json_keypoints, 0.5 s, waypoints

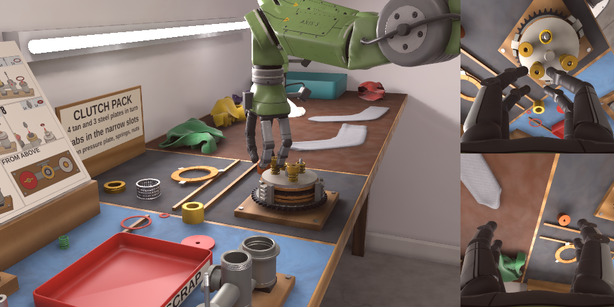R 455 -338 141, 1 0 -100, -12 99 0, 126, tips 18 -74 147, 18 74 147, -18 74 147, -18 -74 147. L 416 -51 104, 0 0 -100, -57 82 0, 28, tips 18 21 147, 18 -22 147, -18 -19 146, -18 19 146. Base. Camera 248 833 391, 25 -92 -29, -96 -26 -1
{"right": {"points": [454.3, -337.9, 261.0, 463.9, -410.3, 141.0, 446.1, -265.3, 141.1], "thumb": [18.4, -73.8, 146.7], "index": [18.4, 73.7, 146.7], "middle": [-18.4, 73.7, 146.7], "ring": [-18.4, -73.7, 146.7]}, "left": {"points": [415.8, -50.5, 223.8, 402.0, -31.0, 103.8, 429.1, -70.6, 103.8], "thumb": [18.2, 21.5, 146.6], "index": [18.4, -22.5, 146.6], "middle": [-18.4, -19.4, 146.0], "ring": [-18.4, 19.0, 145.9]}, "base": [0.0, 0.0, 0.000]}

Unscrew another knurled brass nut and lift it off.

{"right": {"points": [454.1, -337.9, 261.1, 463.6, -410.3, 141.1, 445.8, -265.3, 141.1]}, "left": {"points": [415.8, -71.3, 223.9, 428.2, -50.5, 104.0, 402.2, -91.1, 103.9], "thumb": [18.1, 21.7, 146.6], "index": [18.4, -23.0, 146.6], "middle": [-18.4, -21.3, 146.2], "ring": [-18.4, 21.4, 146.4]}}
